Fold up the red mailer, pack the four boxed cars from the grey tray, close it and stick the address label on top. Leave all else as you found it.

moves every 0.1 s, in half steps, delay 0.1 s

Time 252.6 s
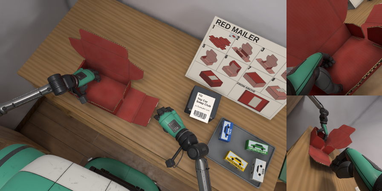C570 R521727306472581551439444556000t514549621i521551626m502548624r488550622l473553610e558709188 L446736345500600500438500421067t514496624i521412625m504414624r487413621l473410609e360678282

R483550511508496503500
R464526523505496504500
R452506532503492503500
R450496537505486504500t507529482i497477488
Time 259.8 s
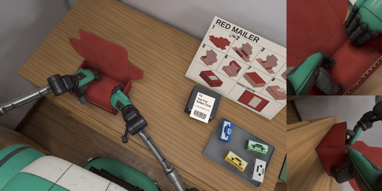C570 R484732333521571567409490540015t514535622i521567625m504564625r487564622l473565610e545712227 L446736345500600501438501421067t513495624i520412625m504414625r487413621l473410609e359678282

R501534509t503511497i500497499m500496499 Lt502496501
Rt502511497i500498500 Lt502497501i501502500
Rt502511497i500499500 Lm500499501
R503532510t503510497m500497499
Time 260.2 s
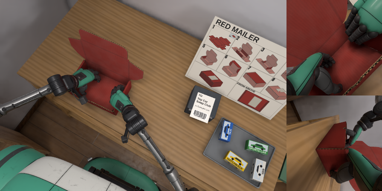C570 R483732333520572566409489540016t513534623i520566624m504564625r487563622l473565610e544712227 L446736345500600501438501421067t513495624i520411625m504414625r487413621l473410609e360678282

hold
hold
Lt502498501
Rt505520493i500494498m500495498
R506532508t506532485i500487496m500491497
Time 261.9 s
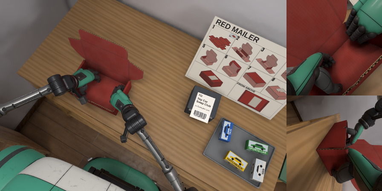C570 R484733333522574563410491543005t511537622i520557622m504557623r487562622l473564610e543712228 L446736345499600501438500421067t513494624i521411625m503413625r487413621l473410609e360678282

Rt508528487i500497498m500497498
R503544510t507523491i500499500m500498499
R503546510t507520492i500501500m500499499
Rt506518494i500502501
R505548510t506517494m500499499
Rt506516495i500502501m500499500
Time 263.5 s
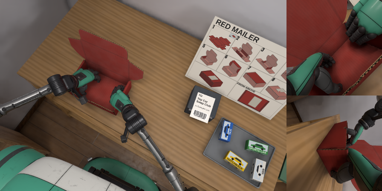C570 R483734333521574563410490542009t510535623i521558622m504558624r487562622l473564610e544712228 L446736345500600501438500421067t513494624i521411625m503413625r487413621l473410609e360678282

Rt509537481i500490497m500492497r500498500l500498500
hold
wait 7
R506536508
R506528508
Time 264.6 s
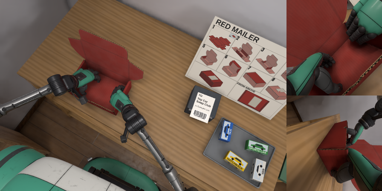C570 R484733333522574563410490542007t510536623i521557622m504558624r487560622l473562609e543712228 L446736345499600501438500421067t513494624i521411625m503413625r487413621l473410609e360678282

R506520508
R506514508
R504512508
hold
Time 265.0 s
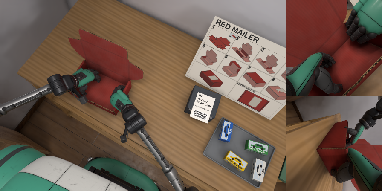C570 R484733333523574563410492543004t512537623i521556622m504557624r487560622l473562609e544712228 L446736345500600501438500421067t514495624i521412625m504414625r487413621l473410609e360678282

hold
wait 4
R502520507t506531484i499494497m501495497
R502526507t506529486i499496498
R501532509t506527487i499497498m500496498
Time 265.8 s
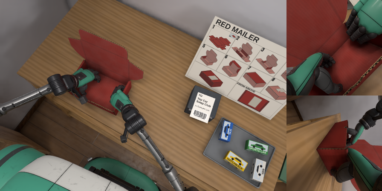C570 R484733333523574564410492543004t512537623i520556622m504557623r487560622l473562609e544712227 L446736345500600501438500421067t514495624i521412625m504414625r487413621l473410609e360678282

R501538509t506527488i500498499m500497498
R504542508t506526489m500497499
R506546508t506526489i500499500
Rt507525489
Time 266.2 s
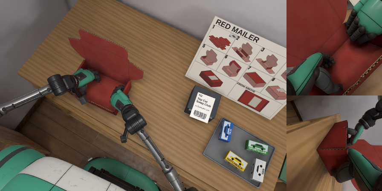C570 R484734333522574563410491543005t511536623i520556622m504556623r487560622l473562609e543712227 L446736345500600501438500421067t513494624i521412625m503413625r487413621l473410609e360678282

hold
R506544508
Rt507524490
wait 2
R505532510507490498500t508529487i500497499m500496498 L496518499
R505520510507488498500t508530486i500496498 L496492499
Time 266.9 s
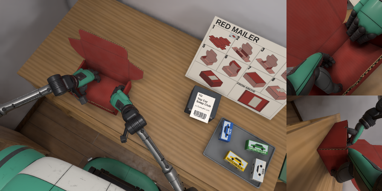C570 R484734333522574563410491543005t511537623i520556622m504557624r487560622l473562609e544712228 L446736344499600500438500421066t514494624i521411625m503412625r487413621l473410609e359677282

R505508510 L500452500
R504498506r500496499 L504412501t500500499m501499500
R503496503t507529486i500491497m500490496r501494498l500497499 L504390499t500501500
R501500498500500500500 L500524500
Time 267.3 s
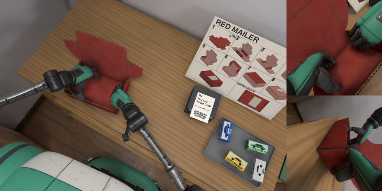C570 R484733334520573565408491539004t512540622i521558623m504559624r488560622l473561609e546711228 L446719345500600501438500421066t515494624i521412625m504413625r487413621l473410609e357668284

R499504497497502501500
Ri499489496
L499500502
hold
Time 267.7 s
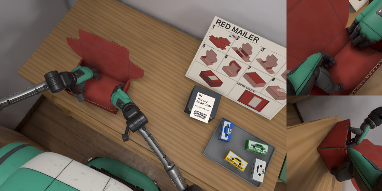C570 R484733334521574564409491540004t512540622i520558623m503559624r488559622l473560609e545711228 L446730345500600500438500421066t515494625i521412625m504412625r487412621l473410609e358673283

R501502498 L499494497
R501502498504498499500 L496466501
R501500498 L493438502
R503500497506498500500 L494424498
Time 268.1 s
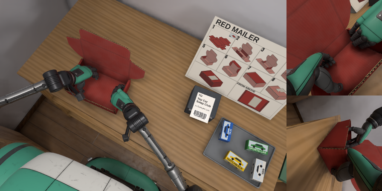C570 R484733334520573565408491539004t512540622i520558623m503559624r488559622l473560609e546711228 L445721345500600500438500421066t515494625i521412625m504413625r487412621l473410609e357668283

R507502498t506528486 L496428494501504498500e486456497
R520502503t505527487i500490496r500497499 L491450497502514494500e483498475
R533502508t505528486i500489496 L483474500506524489500e488542457
R548500515502502501500 L474484508508530488500
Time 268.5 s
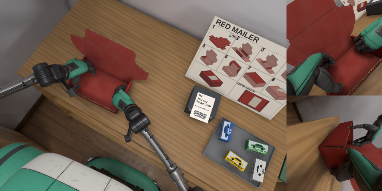C570 R488733334520573566408490538004t512540622i520559623m503558624r488558621l473560609e548710227 L444712344504600502432504427066t515494625i521412625m504413625r487412621l473410609e354665279

R557502518502504501500t504523490i500492497m501492497r500499500 L474486508509534486500
R567502520 L475482506509534486500
R574506520503504499500t504525488i500490496r500497499 L475484506509534486500
R577506521503506499500t504528486i500487495m501490496r500497499 L476484506509536486500
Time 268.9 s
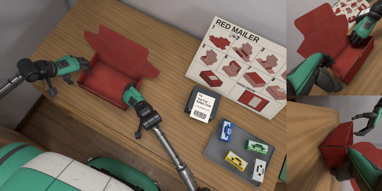C570 R502733338522572566409490541004t513540623i521560623m504558625r488558621l473560609e555707226 L438708346516598507416517448066t515494625i521412625m504413625r487412621l473410609e353676271

R575506521 L480486510508536484500t500499499i500504500m500502500r500503500l500502500
R574504520500504500500t503529486i499486495m501490496 L483484513508536484500t500494499i500509500m500508500r500508500l500507500
R568502518503504499500t502529485 L486484516507536486500t500489500i500506500m500511500r500506500l499511500
R558502516503504499500 L491482518505536485500t500494500i500505500m500505500r500505500l499505500
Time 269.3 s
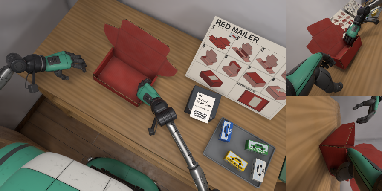C570 R515733341523573565411490544004t514540623i521560624m505558625r488557621l473560609e561703226 L435705348527596507409528469054t515488624i521419625m504419625r487419621l473417609e355680271

R543504516t501524489i499488496m500492497r500499500 L498480525504536484500t500495500i500504500m500504500r500505500l500504500
R524502511503502499500t500509497i500495499m500497499 L504478529502536484500t500499500i500501500m500501500r500504500
R506500506t500499500i500501500m500501500r500501500 L511478536502534484500t500489499i500506500m500504500
R495490502l500502500 L514476539500534483500t499500500i500501500m499500500
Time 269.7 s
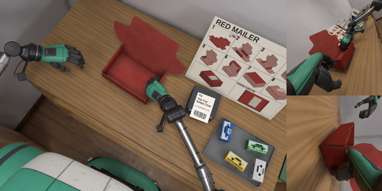C570 R520733344525572564411490545006t514538623i521560624m505559625r487557622l473560609e563701226 L436701353539592500408539492044t515482624i521422625m504423625r487423621l473421609e359678281

R492476499t500499500i500502500m500502500r500502500l500503500 L516476540500534483500t500488498i500507499m500504499
R490448492497500501500t500499500i500503500m500502500r500503500l500503500 L516474540500534483500t500504500i500499500m500499500
R490426481494500504500t500500499l500502500 L518474538500534483500
R499414472486502510500t501491500i500509501m500508500r500509499l499508500 L520474539500534483500t500506501m500498501
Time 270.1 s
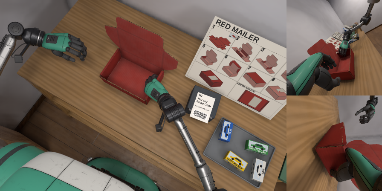C570 R519724342524574563412490546012t513535624i521563624m505561625r487561622l473564609e564699227 L440696361549587489414550514040t515480624i521425625m504424625r487423621l473421609e372680295

R511420464478504515500t501494500i500505501m500503500r500504500l500504500 L522476540499534485500
R521436459475512521500t502488500i500510501m500507500r500508500l499508500 L518480534500530487500
R524454458480522520500t501488500i500513500m500510500r500510500l500510500 L515484524499524491500
R525468460484528520500t500485500i500517500m499515500r500515500l501512500 L506492513499514496500
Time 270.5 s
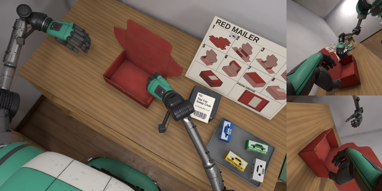C570 R522711334519584550417486554034t515523624i521575625m505570625r487571622l472573609e569695226 L444692367554581477425558531044t515482624i521424625m504423626r487423621l473421609e389678309

R523476466487532519500t500484500i500518500m499517500r500517500l500516500
R524482468489532517500t500483500i500518500m500517500r500516500l500514499
R523482470490532516500t500486500i500512500m500514500r500514500l500511498
R526482469490532516500r500508500
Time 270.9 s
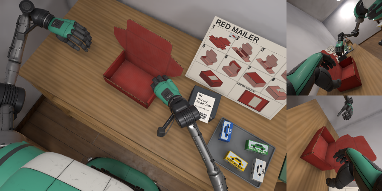C570 R527707327518590540433481572076t515503624i521597625m504591625r487591622l473591608e571696221 L444691368553581476426559533043t515482624i521424625m504423626r487423621l473421609e391677310

R526484469492532516500i500499500
R529486468492532516500i500497500l500501500
R533488467490534516500t500498500i500498500m500502500r500502500l500502500
R541490468490534516500t500493500i500505500m500507500r500507500l499507497
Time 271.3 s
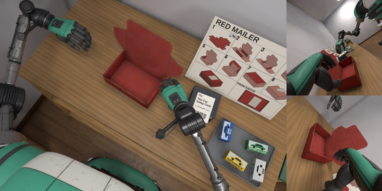C570 R532704320515594530454479586081t515499624i521595625m504594625r487595622l473595607e572696216 L444691368553581476426558533043t515482624i521424625m504423626r487423621l473421609e391677310

R549492469492532516500t500490499i500507500m500511500r500509500l499508496
R565496468492532516500r500508500
R579500464490532516500i500504500r500505500l500505497
R590504462491534514500
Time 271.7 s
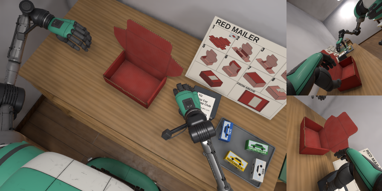C570 R545703313510597522477481595096t515490623i521603625m504605625r487605622l472601604e575695208 L444691368553581476426558532043t515482624i521424625m504423626r487423621l473421609e391677310

R594504462493534514500
R596504464493532514500
R595502466493532514500
R594502468491534514500
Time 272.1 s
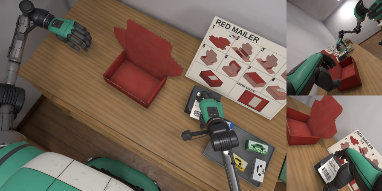C570 R564704305503599516502484599096t515489623i521603625m504605625r487606622l473601604e578691197 L444691368553581476426558532043t515482624i521424625m504423626r487423621l473421609e391677310

R596502469491534514500
R599502466493532514500
R601504462493530514500
R586502463495520509500
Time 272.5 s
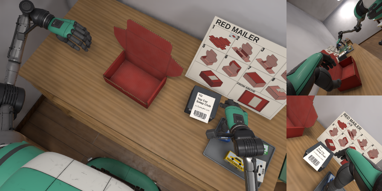C570 R583705298496599510525491596096t515489623i521603625m504605625r487606622l473602604e580686189 L444691368553581476426558532043t515482624i521424625m504423626r487423621l473421609e391677310

R565498466497510503500
R537496479l499502499 L500498500
hold
R501500498500500500500
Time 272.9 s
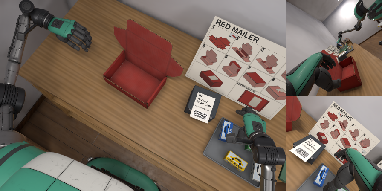C570 R592704293494599510530493595096t515489623i521603625m504605625r487606622l472603603e581684185 L444691368553581476426558532043t515482624i521424625m504423626r487423621l473421609e391677310

hold
R500500500
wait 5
Ri501502499r500495501
Rt501499500m501501500r500472498l501485506
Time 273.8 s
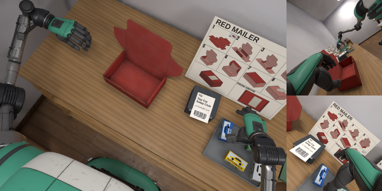C570 R592704293494599510530492595096t515489623i521603625m504605625r487605622l472604603e581684185 L444691368553581476426558533043t515482624i521424625m504423626r487423621l473421609e391677310

Ri502503499m502501500r502441476l505454502
Ri502504499m502501500r503443450l507438477
Rr500467453l505454452
Rr500492473l501484456
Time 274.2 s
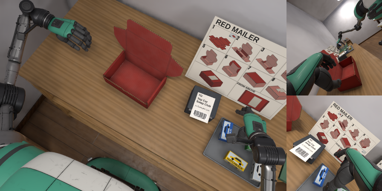C570 R592704293494599510530492595096t515488623i523605625m506606625r489540578l479539583e581684185 L444691368553581476426558532043t515482624i521424625m504423626r487423621l473421609e391677310

Rr501500489l500500479
Rl501500497
R496504499l501500498 L500504500
R496520499r500500498e497520501 L502520501e515534501
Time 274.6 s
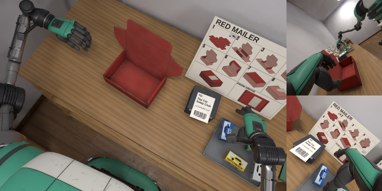C570 R592705293494599510530493595096t516488623i524606624m506606625r490540567l479538562e581684185 L444691368553581476426558533043t515482624i521424625m504423626r487423621l473421609e391677310

R496538499497500501500l500500498e501538503 L502538501e527568503
R500552500l500500499e506548502 L502554501e530590504
R501546503e509544499 L501546503e526584505
R500534500e507538498 L500534500e523572506
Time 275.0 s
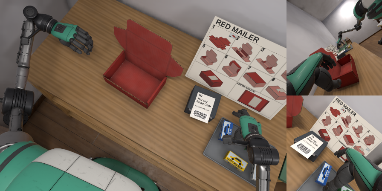C570 R592714293494599508530494595096t516488623i524606624m506606625r490540566l479539560e581692185 L444701368553581476426558532043t515482624i521424625m504423626r487423621l473421609e396692311

R499512497503500499500e505522498 Le521546506
R499496497 L499496497
L499492497
L499500497500500500500
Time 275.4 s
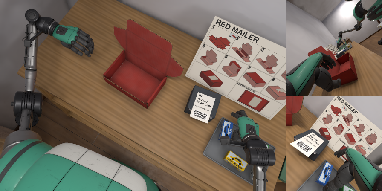C570 R591715293495599510530492595096t516488623i524606624m506606625r490540566l479539560e582695185 L444701368553581477426558533043t515482624i521424625m504423626r487423621l473421609e399698312

hold
hold
R501516503500502500500i500499500m500499500 L500500500
R503530503
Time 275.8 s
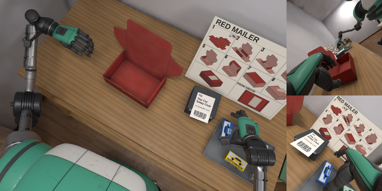C570 R592717294495599509530493595096t516488623i523605625m506606625r490540566l479539560e582695185 L444702368554581476426558532043t515482624i521424625m504423626r487423621l473421609e399698311

R506546502499504502500
R506552502499504502500
R504554501
R504550501
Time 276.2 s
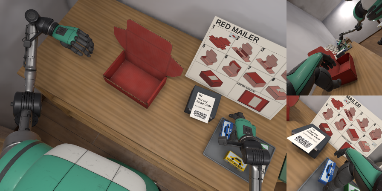C570 R593726294494599509532493594096t516488623i523605624m506605625r490540566l479539560e580698184 L444702368553581476426558532043t515482624i521424625m504423626r487423621l473421609e399698311

R501540503
R499528502
R499516502
hold
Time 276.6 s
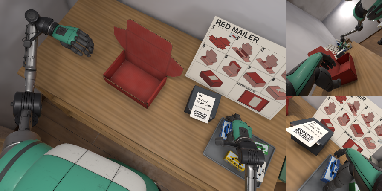C570 R593732294494599509532493594096t516488623i523605624m506605625r490540566l479539560e578701184 L444702368553581476426558532043t515482624i521424625m504423626r487423621l473421609e399698311

hold
Rt499508501i500494501m500497500
Rt499513501i500488501m500492500
Rt500514501i500486501m500488500
Rt500506500i500495500m500488500
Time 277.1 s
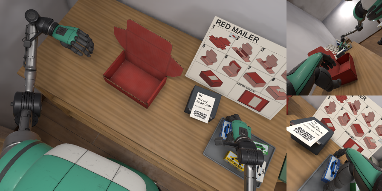C570 R593733294494599509532493594085t515498624i523595625m506600625r490540566l479539560e578701184 L444702368553581476426558532043t515482624i521424625m504423626r487423621l473421609e399698311

Rm500501500
Rt500509501i500497500m500501500r500500499l500500499
Rt500516501i500493501m500497500r500500497l501500497
Rt501519501i499490501m500493500
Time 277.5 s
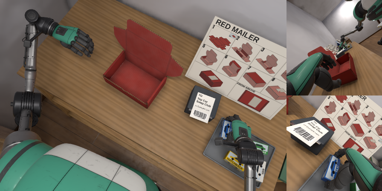C570 R593733294494599509532493594079t515501624i524594625m506596625r490540565l479539559e578701184 L444702368553581476426558532043t515482624i521424625m504423626r487423621l473421609e399698311

Ri499489501m500493500r500500497l501501497
Rt501518500i499487501m500491500r500500497l501500497
R500498500m500492500
R500488500r500500497l500500498
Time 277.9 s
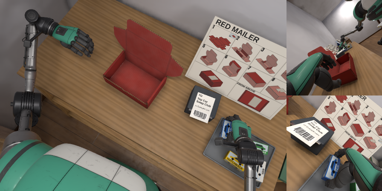C570 R593732294494599509532493594077t515503625i524594625m506595625r490540561l479539555e578701184 L444702368553581476426558532043t515482624i521424625m504423626r487423621l473421609e399698311

R500474500r500501497l500500498
R502444501
R499420504t502518500r500501498l500501498
R480404514
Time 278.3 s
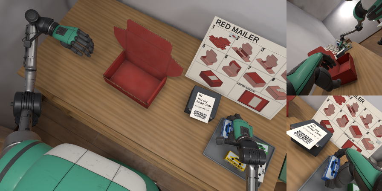C570 R593725295494599509532493594077t515503625i524594625m506595625r490540558l479539553e581698185 L444702368553581476426558532043t515482624i521424625m504423626r487423621l473421609e399698311

R456404527
R435414534499502502500r500501499l500501499
R420430539499504502500
R407456545497508501500
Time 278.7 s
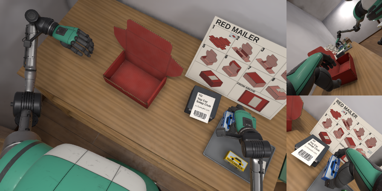C570 R583707300494599509533494594077t515503625i524594625m506595626r490541557l478541552e584696197 L444702368553581476426558532043t515482624i521424625m504423626r487423621l473421609e399698311

R401478550497510501500t500518500r499501499l500501499
R394490551497512503500
R393494549497514503500
R393498549497514501500
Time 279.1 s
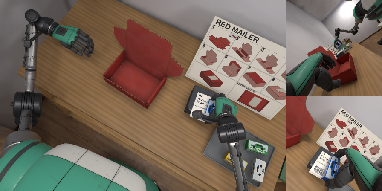C570 R563703310493599507540496591077t515503625i524594625m506595626r490542556l478542551e581700217 L444702368553581476426558532043t515482624i521424625m504423626r487423621l473421609e399698311

R394504551497512501500
R395506556497510501500
R397506561498510499500
R399506562501508498500
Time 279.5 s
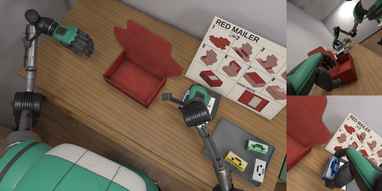C570 R542703321493600506548498588077t515503625i524594625m506595626r490542556l478542551e571702237 L444702368553581476426558532043t515482624i521424625m504423626r487423621l473421609e399698311

R401506558
R401508558503504499500
R400508560503504499500e435482570
R402508560501504498500e446460568
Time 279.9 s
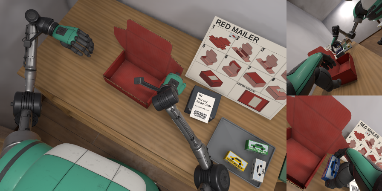C570 R522705333494600506552498586077t515503625i524594625m506595626r490542556l478542551e557700253 L444702368553581476426558532043t515482624i521424625m504423626r487423621l473421609e399698311

R404508561e457440565
R405506564503504499500e454430564
R407504564503504499500t502518500r500501500e434442559
R404506566503504499500e419448554
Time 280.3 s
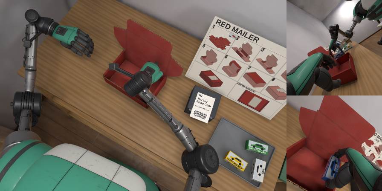C570 R503707346496600507554496584077t515503625i524594625m506595626r490542556l478542551e546688266 L444702368553581476426558532043t515482624i521424625m504423626r487423621l473421609e399698311

R402516565e417442547
R413532558504502501500e428442536
R433550550506502502500e441454523
R458572534508502503500e462478512
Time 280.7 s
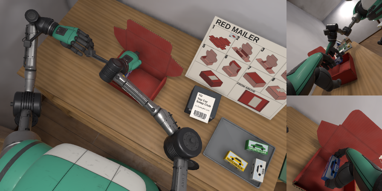C570 R484711359498600508555495583077t515503625i524594625m506594626r490543556l478542550e530677274 L444702368553581476426558532043t515482624i521424625m504423626r487423621l473421609e399698311

R480584520e480496503
R495578509e492510499
R499564502
R501548498
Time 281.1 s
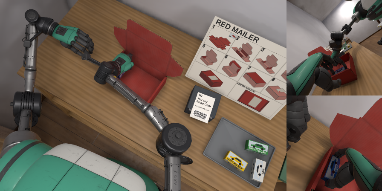C570 R480727363497599510556493583077t515503625i524594625m506594626r490543556l478542550e527678275 L444702368553581476426558532043t515482624i521424625m504423626r487423621l473421609e399698311

R501536498t500513500i499491501m500495500
R501518498t500505500i500497500m500498500
Rt500499500i500501500m500501500
Rt500499500
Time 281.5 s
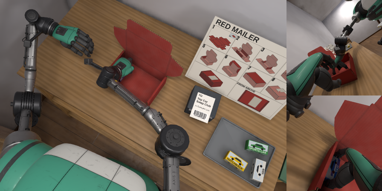C570 R480733363496599510556493583078t515501624i524594625m506595626r490543556l478542550e527680274 L444702368554581476426558532043t515482624i521424625m504423626r487423621l473421609e399698311

Rt500499500i500502500m500502500
Rt500499500i500502500m500503500
Rt500494500i500505500m500506500r500499501l500499501
Rt500493500i500505500r500499502l501497503
Rm500502500r500498506l500499504
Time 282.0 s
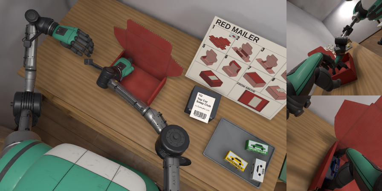C570 R480733362496599510556493583091t515495625i524601625m506601626r490542557l478541552e527680274 L444702368554581476426558532043t515482624i521424625m504423626r487423621l473421609e399698311

Rr500499504l501498504
R500500500l501499505
Rr500498503
Rr500498503l500501503
